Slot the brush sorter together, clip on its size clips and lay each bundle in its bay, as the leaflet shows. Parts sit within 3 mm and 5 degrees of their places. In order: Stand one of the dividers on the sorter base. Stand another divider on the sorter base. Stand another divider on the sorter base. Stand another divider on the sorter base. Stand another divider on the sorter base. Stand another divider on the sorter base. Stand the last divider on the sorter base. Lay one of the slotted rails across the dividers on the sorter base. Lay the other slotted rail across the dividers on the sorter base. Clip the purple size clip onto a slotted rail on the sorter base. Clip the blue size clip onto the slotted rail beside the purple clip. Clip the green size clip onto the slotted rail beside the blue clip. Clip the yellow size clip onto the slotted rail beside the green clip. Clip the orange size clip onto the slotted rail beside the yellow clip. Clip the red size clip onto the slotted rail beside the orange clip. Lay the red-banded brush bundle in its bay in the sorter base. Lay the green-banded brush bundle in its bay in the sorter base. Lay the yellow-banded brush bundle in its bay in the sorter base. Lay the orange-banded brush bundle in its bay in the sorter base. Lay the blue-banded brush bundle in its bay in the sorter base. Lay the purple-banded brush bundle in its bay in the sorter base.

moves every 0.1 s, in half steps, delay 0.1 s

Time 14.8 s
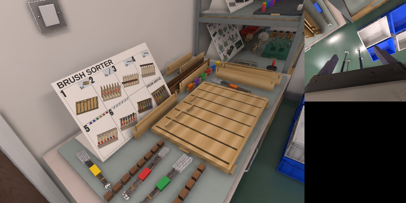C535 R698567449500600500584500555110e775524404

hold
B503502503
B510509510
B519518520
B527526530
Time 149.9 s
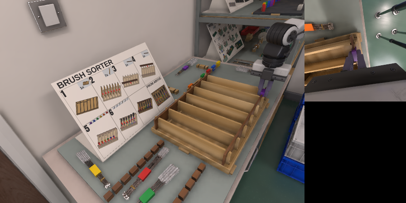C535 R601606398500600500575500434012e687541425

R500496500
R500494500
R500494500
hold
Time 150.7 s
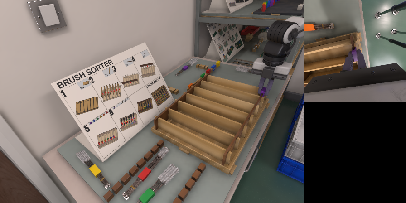C535 R601605398500600500575500434013e688540424

R500502500500500500490
R500504500
R500506500
R500506500
R500506500
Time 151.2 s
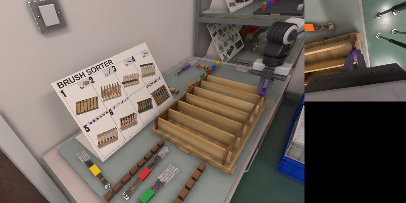C535 R601606398500600500575500434012e688540424

R500506500
R500508500
R500510500
R500512500
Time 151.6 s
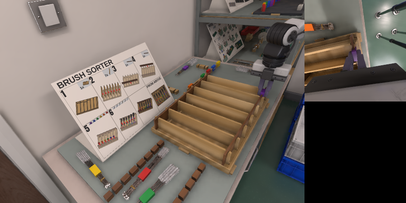C535 R601606398500600500575500434012e688541425

R498514501
R500516500
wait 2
R500512500500500500509
R500508500
R500504500
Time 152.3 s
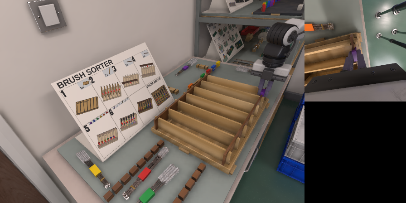C535 R601606398500600500575501434012e688541424

R498500501
R500494500
R500494500
R500494500
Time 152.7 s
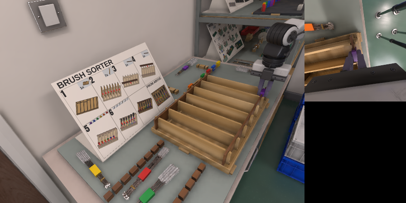C535 R601606398500600500575500434013e688540424

hold
R500498500
hold
hold
R500502500500500500490
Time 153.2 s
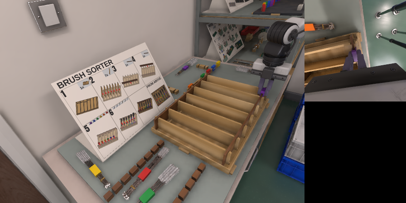C535 R601605398500600500575500434013e688540424

R500506500
R500508500
R500506500
R500504500
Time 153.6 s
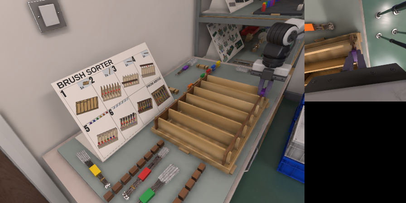C535 R601606398500600500575500434012e688541424

hold
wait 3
R500500500500500500515
R500500500500500500514
hold
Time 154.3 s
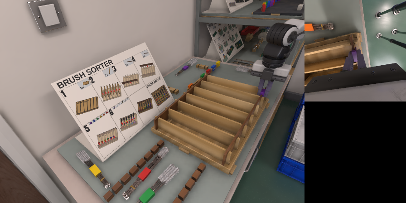C535 R601606398500600500575500434014e688541424

hold
hold
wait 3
R500482500
R500462506
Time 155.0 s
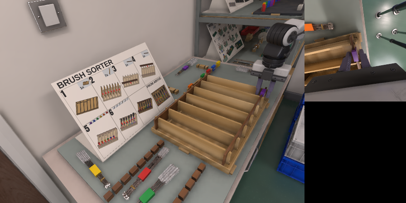C535 R601606398500600500575500434026e688540424

R496450520
R492454539
R486470566
R480488587
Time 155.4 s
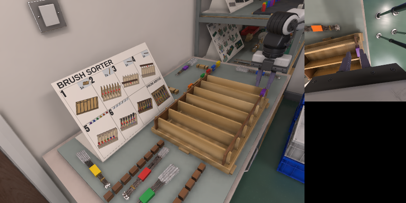C535 R600597402500600500575501434026e688537423

R478496596
R478500599
R478500602
R478500602
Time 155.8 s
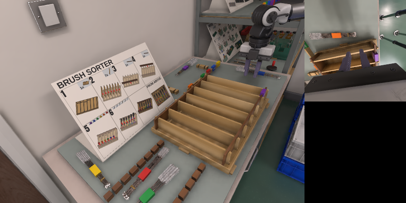C535 R596596422500600500575500434026e686538424

R476500603
R476500603
R476500603
R478500602
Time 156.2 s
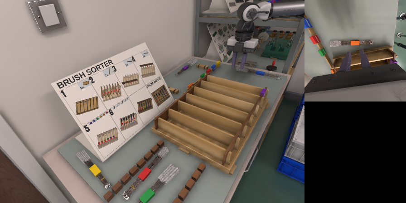C535 R591595444500600500575500434026e680540427

R478500602
R476500600
R475500602
R475500602
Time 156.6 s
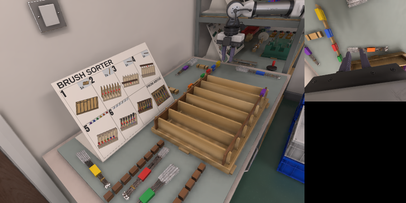C535 R586595466500600499575500434026e669541430

R477506598
R478516591
R484536567
R490554540
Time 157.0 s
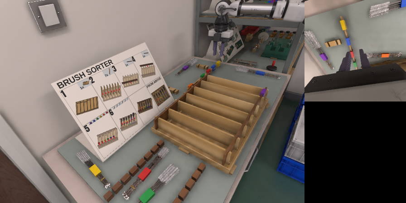C535 R582597486500600499575500434026e654544432

R495558518
R498550507
R498538501
R498526501
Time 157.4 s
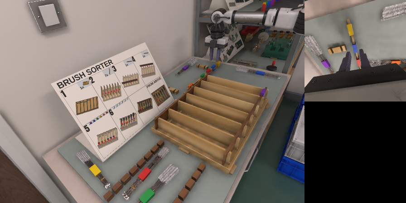C535 R580608492500600500575500434026e649550433

R499514498
hold
R500500500
hold
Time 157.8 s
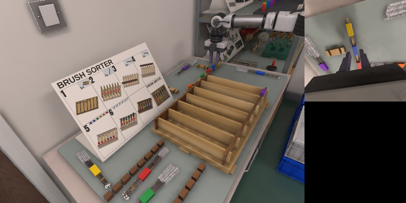C535 R580611492500600500575500434026e649551433

R500502500
R500510500
R500518500
R498524501
R498528501
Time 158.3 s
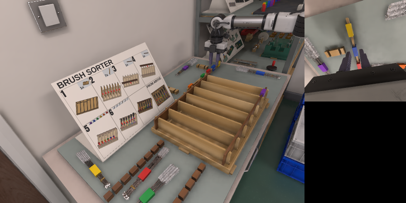C535 R580613492500600500575500434026e649552433

R500526500
R500520500
R500510500
hold
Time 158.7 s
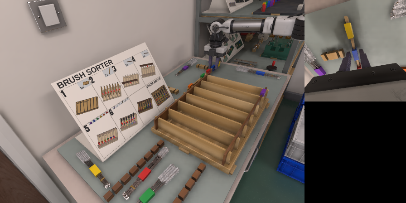C535 R580619492500600500575500434026e649555433

hold
R500500500500500500474
hold
hold
hold
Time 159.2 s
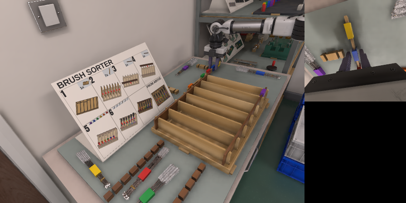C535 R580619492500600500575500434014e649555433

hold
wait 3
R498488501
R498474501
R498460501
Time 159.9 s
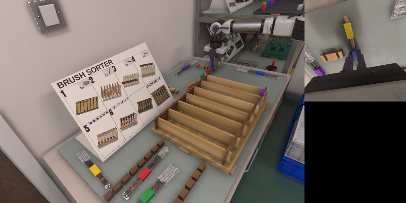C535 R580618492500600500575500434012e649555433

R498452501
R498444501
R500436497
R501426489
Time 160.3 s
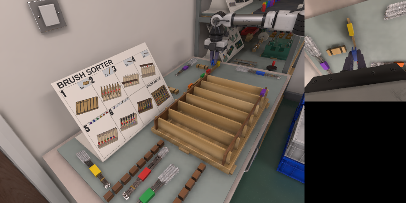C535 R580609492500600500575501434012e649550433

R503424476
R506448447
R507478417e561490497
R511496403
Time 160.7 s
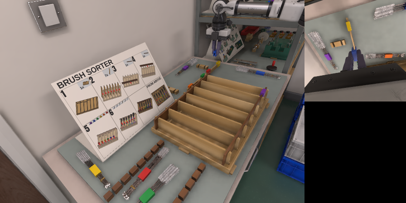C535 R580594486500600501575501434012e653542432

R512502399
R512502399
R511502397
R511502397
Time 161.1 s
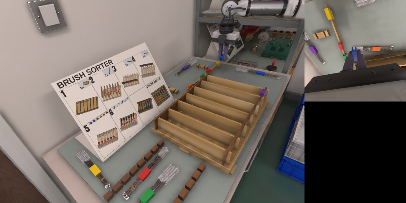C535 R583594463500600501575501434012e669541430

R510502399
R510500399
R508500397
R510502396
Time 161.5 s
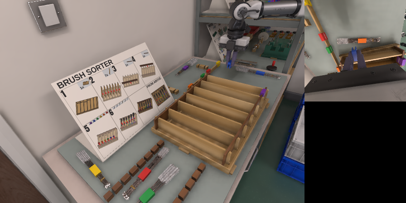C535 R585594444500600501575501434012e674540429

R513502396
R512502399
R510500399
R510502399
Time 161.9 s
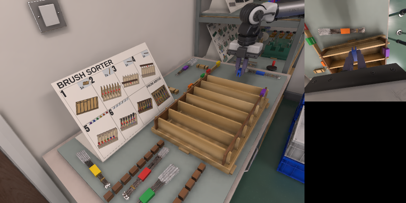C535 R588594422500600501575501434012e678538427

R509502401
R510502409
R510502417
R507502430
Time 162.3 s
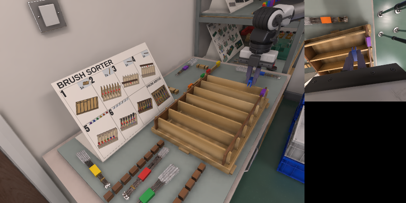C535 R590594401500600501575501434012e676535427

R505504442
R503514458
R502524472
R501524486
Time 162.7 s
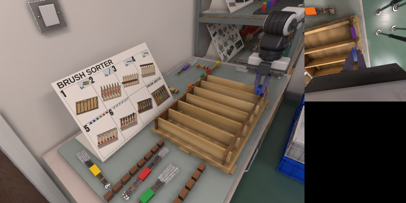C535 R591596388500600501575501434012e672534428

R499518496
R499510498
R500504500
hold
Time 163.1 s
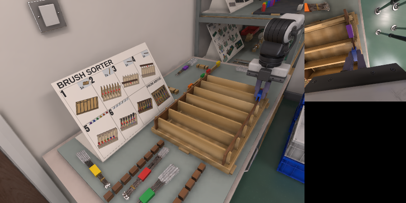C535 R591600387500600500575500434012e671535428

hold
R499502498
R497504497
R499504498
R500506500
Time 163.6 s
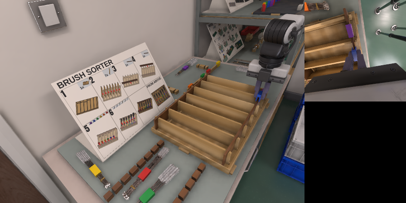C535 R591600386500600500575500434012e670535429

R500508500
R500510500
R500512500
R502512499
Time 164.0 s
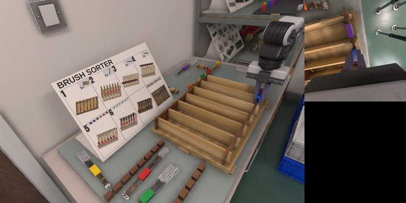C535 R591602386500600500575500434012e670536429

R500512500
R500514500
R500512500
R500510500
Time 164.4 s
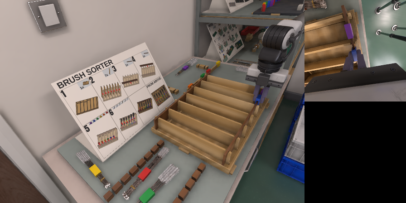C535 R591605386500600500575500434012e670537429

R500508500
R500506500
R500504500
hold
hold
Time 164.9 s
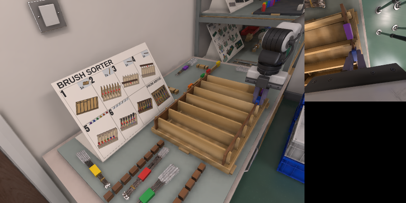C535 R591606386500600500575501434012e670537429

R500504500499500498514
hold
hold
hold
hold
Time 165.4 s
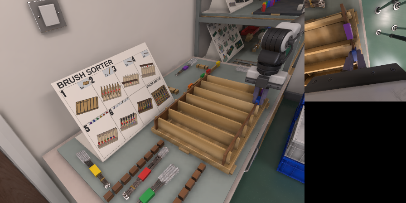C535 R591606386500600500575500434017e670538429

hold
R500500500
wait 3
R500480500
R497460503
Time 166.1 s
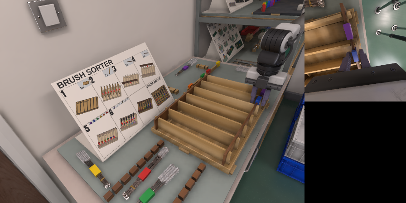C535 R591606386500600500575500434026e670538429

R492448518
R486452539
R476470566
R466488586
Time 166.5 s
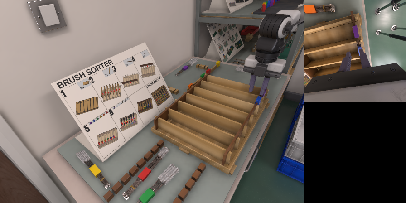C535 R588596394500600500575500434026e671534428

R462498597
R461500598
R462502600
R461502601
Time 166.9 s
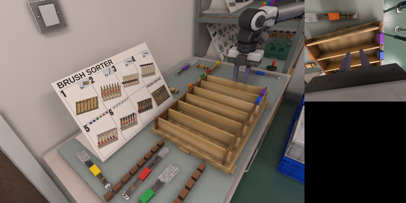C535 R581595412501600499575499434026e670536429

R461502601
R459500599
R459500599
R459500599
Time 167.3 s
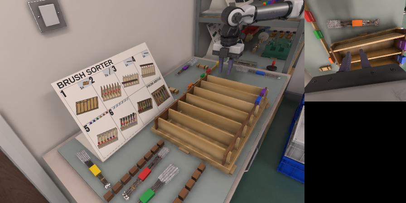C535 R572596434501600499575499434026e664538430

R459500599503500503500
R461502598
R461506595503500500500
R461512590
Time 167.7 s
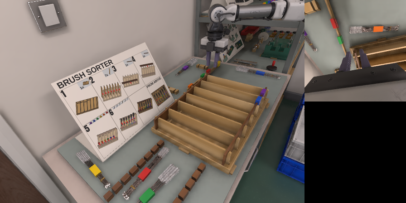C535 R564596455500600499575500434026e653540432

R471534568
R483556541
R490560519
R495552507
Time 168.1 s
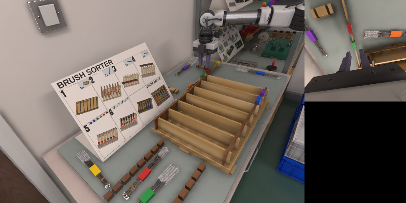C535 R559604467500600500575500434026e643545432

R500538500
R501526502
R501514502
hold
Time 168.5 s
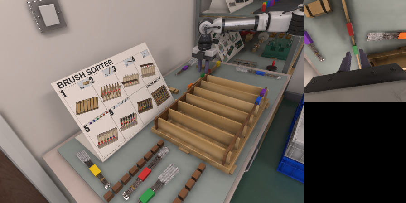C535 R559611468500600500575500434026e642549432

hold
R502508499
R502520499
R501528502
R501528502
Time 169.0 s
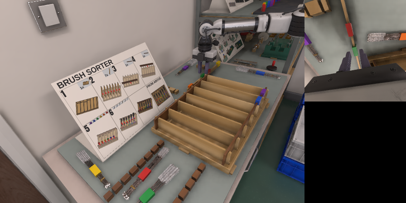C535 R559614468500600501575500434026e642551432

R500524500
R500518500
R500510500
hold
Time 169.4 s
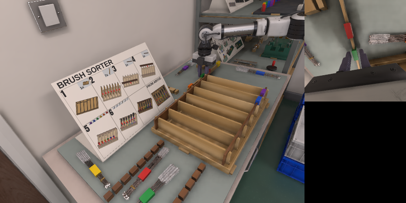C535 R559619468500600500575500434026e642553432

hold
R500500500498500501474
hold
hold
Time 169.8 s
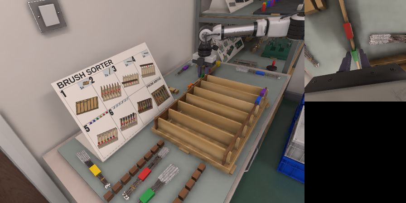C535 R559619468500600500575500434026e643553432

hold
hold
hold
hold
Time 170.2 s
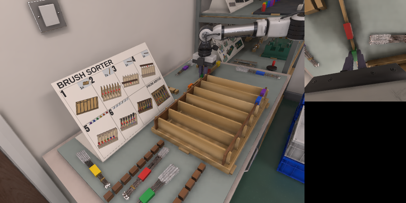C535 R559619468499600500575500434013e643553432

hold
R500488500
R500476500
R500462500
R500452500
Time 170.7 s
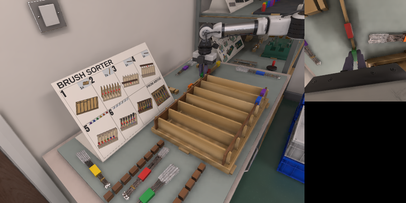C535 R559616468499600500575500434012e643552432

R499442498
R500432497
R502424490
R504424478
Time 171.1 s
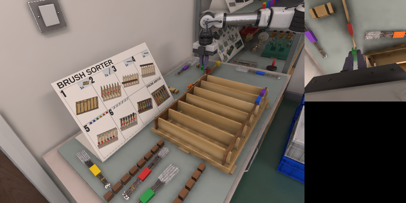C535 R559603467499600500575501434012e643546432

R512450447
R518478418e543488500
R523496405
R525500401499500498500
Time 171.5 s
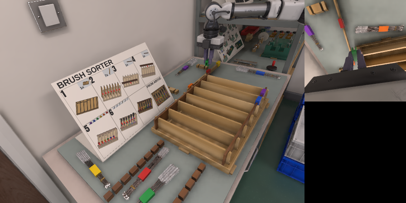C535 R563594452499600501575501434012e651540431

R525502401
R524502400
R522500398
R522500398
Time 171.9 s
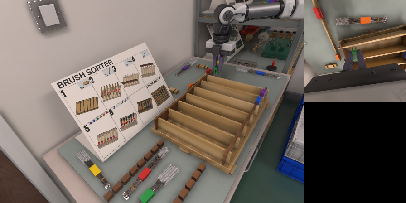C535 R567594433500600501575501434012e657538431

R522502398
R522502398
R522502398
R524502400
